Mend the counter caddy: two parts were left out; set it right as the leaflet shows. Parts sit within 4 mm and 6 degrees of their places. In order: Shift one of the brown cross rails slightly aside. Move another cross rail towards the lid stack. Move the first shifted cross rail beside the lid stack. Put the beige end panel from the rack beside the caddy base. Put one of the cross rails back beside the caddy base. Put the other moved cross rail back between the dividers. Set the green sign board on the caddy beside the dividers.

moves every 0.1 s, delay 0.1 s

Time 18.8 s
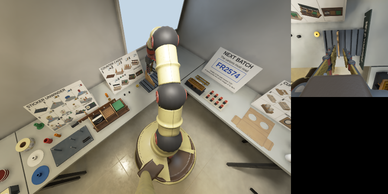C559 R509696439500600500573501568022e519566352

R480491468500484500500
R474497459500480500500
R471499455500478500500
R471500455500477500500
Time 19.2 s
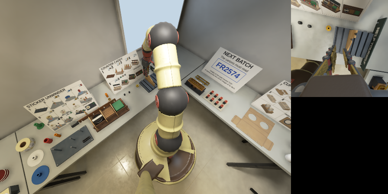C559 R500694425500600500555500584022e516560345

R471500455500477500500
R471500455500477500500
R471500455499477500500
R471499454499477500500
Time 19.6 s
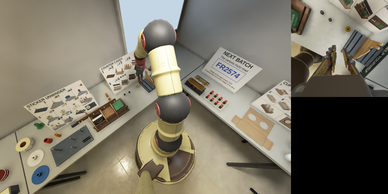C559 R487695404500600501518499598022e509552332

R471500454499477500500
R470500455500477500500
R471500455500477500500
R471499455499477500500
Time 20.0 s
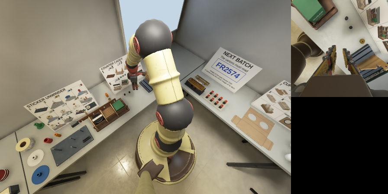C559 R474695385501600501483499599022e504547321

R471500455499477501500
R471501455499477501500
R473504457499478500500e485496487
R475508462499480500500
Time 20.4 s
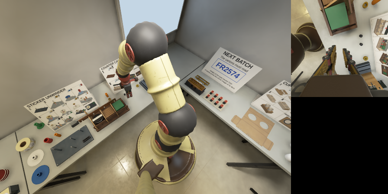C559 R463696368501600501455499589022e501545314

R481518471499485501500
R489528481499491501500
R495526491499496501500
R499519498
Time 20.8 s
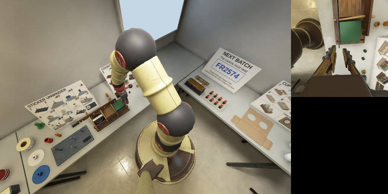C559 R456707357501600501438500578022e493550314

R501509500500499501500
R502502500
hold
hold
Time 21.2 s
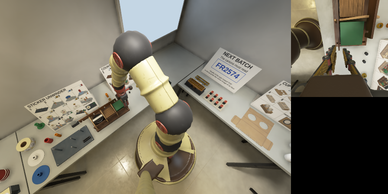C559 R456710357500600501437500578022e492551315

hold
hold
hold
R502499501
hold
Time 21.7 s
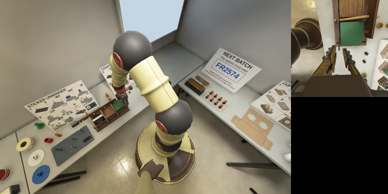C559 R456710357500600501437500578022e492551315

hold
hold
R502505500
R503513500
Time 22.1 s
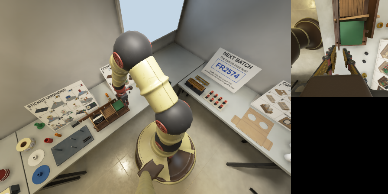C559 R456711357500600501437500578022e491552316

R503519500499501501500
R502521500
R501519499
R501514499
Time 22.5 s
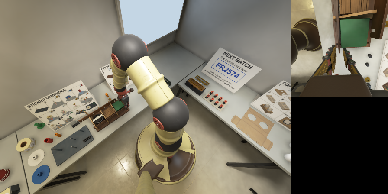C559 R457720357500600499438500578022e489556320

R502506499
R502500500
R501498500
R501499500500500500478
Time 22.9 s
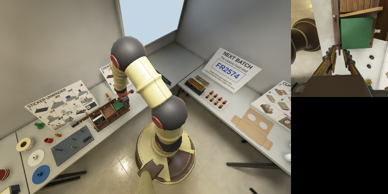C559 R457722357500600500438500578022e487559322

hold
hold
hold
hold
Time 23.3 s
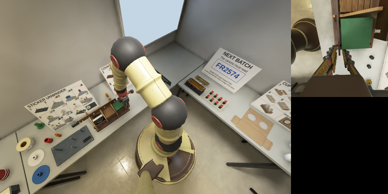C559 R457723357500600500438500578011e487559322

hold
hold
hold
hold
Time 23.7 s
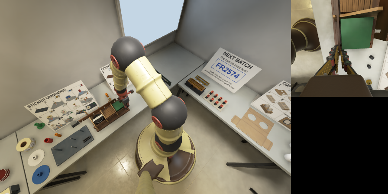C559 R457723357500600500438500578005e487559322

hold
R501497500
R501494500
R501490500
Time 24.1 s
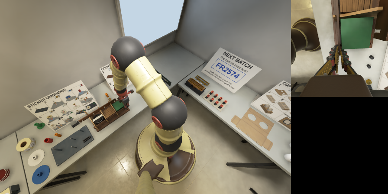C559 R457722357500600500437500578005e487559322

R501486500499500501500
R502483500
R502485500
R501489499
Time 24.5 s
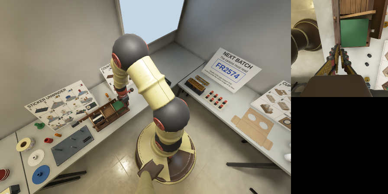C559 R457716357499600499437500578005e490555319

R500493500
hold
R501498500499500501500
hold
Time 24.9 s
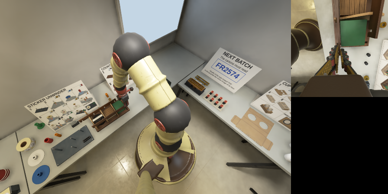C559 R457715357499600499437500578005e491554319

hold
hold
hold
R497499496
R492499492
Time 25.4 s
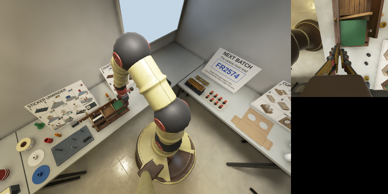C559 R457715357499600498438500578005e491554319

R488499489
R486499488
R491501492500500500500
R497504496501500500500
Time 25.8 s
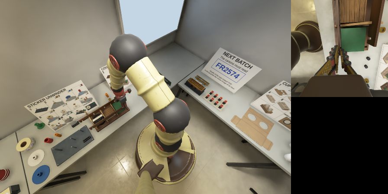C559 R451715353499600499437500578005e487554316

R500503499
hold
hold
hold
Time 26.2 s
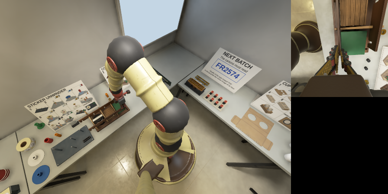C559 R450717352500600500437500578005e486555316

hold
R501499500500500500510
R501499500500500500509
hold
hold
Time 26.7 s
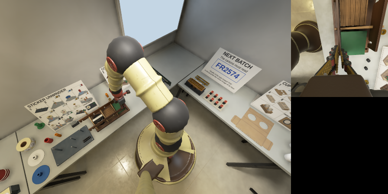C559 R450717352500600500437500578007e486555316

R502498499
hold
R501497500
R501490500
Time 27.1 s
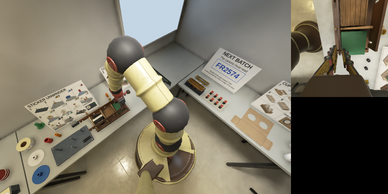C559 R450717352500600500437500578015e486555316

R502481500
R503466501500501500500
R505456504500502500507
R510458513500506500500
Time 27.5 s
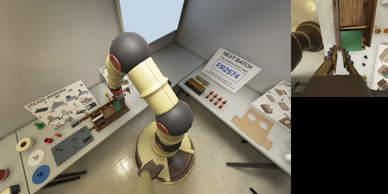C559 R451704353499600500439499579015e493548310

R517467523499511500500
R523480534499516500500
R529490542499520499500
R532497544500522499500
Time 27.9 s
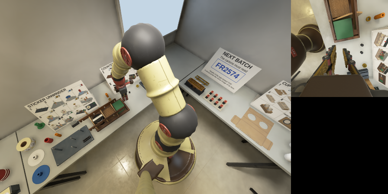C559 R460694367499600499457500591022e500545312

R532498545500523499500
R533499544500523499500
R533499545501523499500
R532499545501523499500
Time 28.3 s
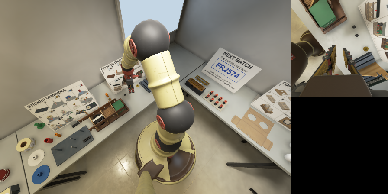C559 R473694386499600499490501600022e504548322

R532499545501523499500
R532499544501523499500
R532499544501523499500
R532499545501523499500
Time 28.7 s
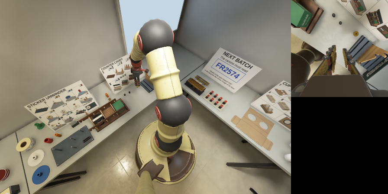C559 R486694405500600499525501597022e509552333

R532499544501523499500
R531499544501522500500
R530498544501522500500
R530499542501522499500
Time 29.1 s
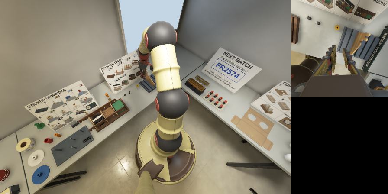C559 R499694425499600499555501583022e514559344

R528500540501521499500
R522505531501517499500
R515511521501512499500
R507515509501506500500
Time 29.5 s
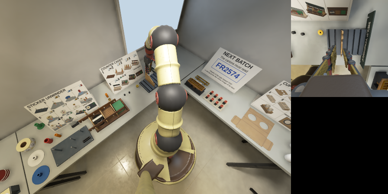C559 R508697439500600499575501566022e518567353

R502515502
R500509499
R500502498
hold
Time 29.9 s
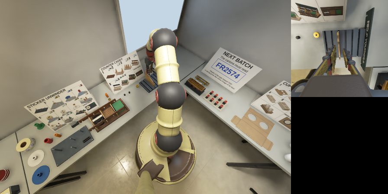C559 R509702440500600499576501565022e519570355

hold
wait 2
R499498498
R499498497
R499498497
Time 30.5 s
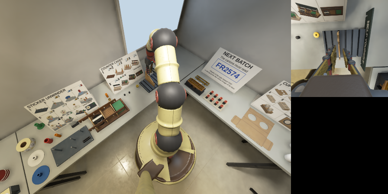C559 R509702440500600500576500565022e518570355

hold
hold
R499506499
R499516499500500499500
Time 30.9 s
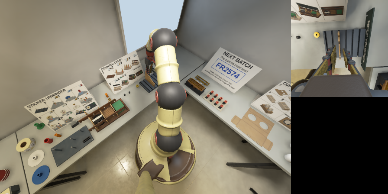C559 R509702440500600500576500565022e518570356

R499525499
R499528500
R499524498
R500516498501501500500
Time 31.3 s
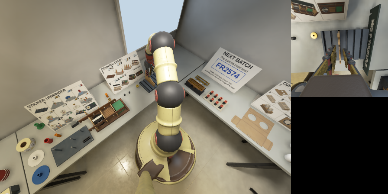C559 R509714440501600499576500565022e517577360

R500507498
hold
R500498499
R500498498500500500478
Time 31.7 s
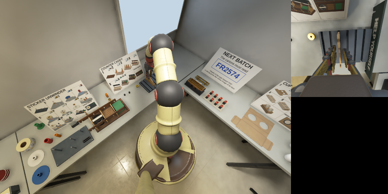C559 R508717440501600500576500565022e517578361

hold
R500498499
hold
hold
hold
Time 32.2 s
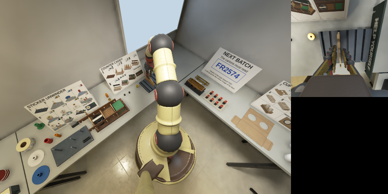C559 R509717440501600499576500565014e517578361

hold
hold
hold
hold
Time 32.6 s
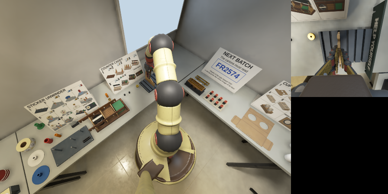C559 R509717440501600499576500565005e517578361

R500496499
R500490499
R500481498
R499466497
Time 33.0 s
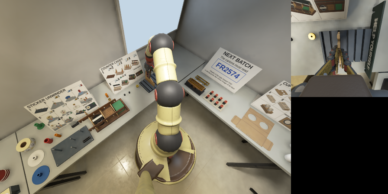C559 R509714439501600499576500565005e517576359

R497454496
R491450490
R484456482
R475467474
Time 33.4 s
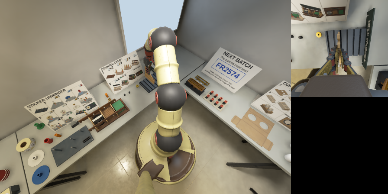C559 R506697437501600500576499564005e517568353

R468479467
R464490462
R463495461
R463498460
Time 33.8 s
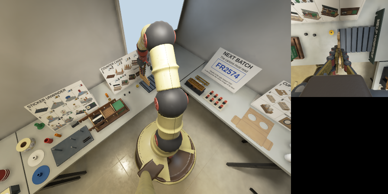C559 R492690423501600500576499565005e512558342

R463498461499501501500
R463498460
R463499460
R463499460
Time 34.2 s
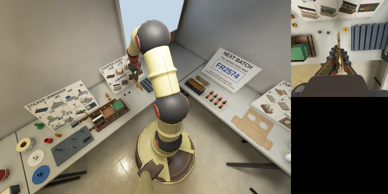C559 R475690404501600500577499564005e504552330

R463498461
R463498461
R463499461500501501500
R463500461
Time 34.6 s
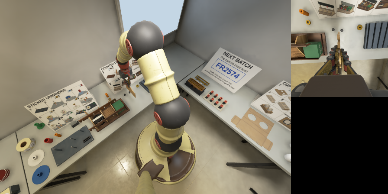C559 R459690388501600500577499563005e498549321

R465501462
R469508467499500501500
R475518473
R485528483
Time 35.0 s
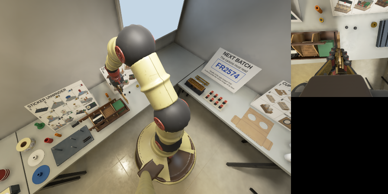C559 R446692375501600501578499563005e494548317

R493533492
R498529497
R500520499
R501508499
